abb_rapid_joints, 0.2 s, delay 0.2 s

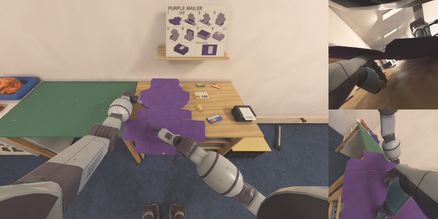R joints 7 33 -43 121 7 -41 -1, 465 2 820, 43 7 -90, 54 77 32, 86, tips 21 5 154, 30 111 155, 6 111 154. L joints 49 10 -15 35 97 -95 -105, 712 62 827, -9 -69 -72, 8 71 -70, 0, tips 21 -55 152, 30 -66 155, 6 -61 153. Torso joints 568. Base. Head 0 50. Camera 104 -1 1544, 64 0 -77, 0 -100 0
T_ROB_R: MoveAbsJ [7.0,32.6,-42.6,121.5,7.0,-40.9,-0.7], vmax, fine, tool0;
T_ROB_R: g_MoveTo 85.6;
T_ROB_R: Set_thumb [21.4,5.4,153.5];
T_ROB_R: Set_index [29.9,111.5,154.7];
T_ROB_R: Set_middle [6.0,111.2,153.7];
T_ROB_L: MoveAbsJ [48.7,9.9,-14.8,34.5,97.3,-94.6,-105.4], vmax, fine, tool0;
T_ROB_L: g_MoveTo 0.0;
T_ROB_L: Set_thumb [20.8,-55.4,151.8];
T_ROB_L: Set_index [29.9,-65.9,154.6];
T_ROB_L: Set_middle [6.2,-61.0,152.5];
Set_torso [568.4];
Set_base [0.0,0.0,0.0];
Set_head [0.0,50.1];

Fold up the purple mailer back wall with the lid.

T_ROB_R: MoveAbsJ [14.4,28.8,-46.2,121.9,8.1,-61.9,-3.7], vmax, fine, tool0;
T_ROB_R: g_MoveTo 86.7;
T_ROB_R: Set_thumb [21.0,4.9,153.5];
T_ROB_R: Set_index [29.9,111.0,154.7];
T_ROB_R: Set_middle [5.6,112.3,154.1];
T_ROB_L: MoveAbsJ [48.6,9.9,-14.7,34.7,97.2,-94.3,-105.3], vmax, fine, tool0;
T_ROB_L: g_MoveTo 0.3;
T_ROB_L: Set_thumb [25.7,-83.8,137.3];
T_ROB_L: Set_index [28.7,-44.4,144.4];
T_ROB_L: Set_middle [6.9,-52.9,148.1];
Set_base [0.0,-0.1,0.0];
